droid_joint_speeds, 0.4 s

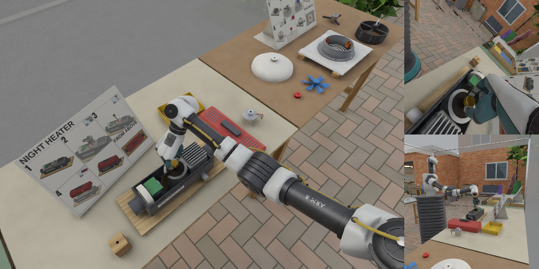R joints 56 29 47 55 -103 -83, 563 -402 137, 1 0 -100, 30 95 1, 11, tips 15 28 124, 15 64 126, 7 45 62, -10 43 56, -22 41 51. Torso joints 358. Base. Camera 314 2 931, 19 -56 -80, -95 -31 -1

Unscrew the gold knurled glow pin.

[-0.45, 0.12, 0.71, 0.15, 0.33, 0.89, 0.83, -0.003, -0.052, 0.013, -0.007, 0.058, 0.017, 0.000, 0.000, 0.000, 0.000, 0.000, 0.000, 0.000, 0.000, 0.000, 0.000, 0.000, 0.000, 0.000]
